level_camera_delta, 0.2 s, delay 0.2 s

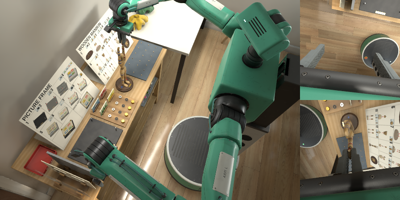R -107 875 854, 0 100 -1, -91 0 41, 7. L -123 886 211, 0 100 0, 36 0 93, 110. Base. Camera 1252, 3 86 50, 100 -4 0

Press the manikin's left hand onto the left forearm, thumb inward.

R500509500501501499493 L500500500500500500500 B500500500
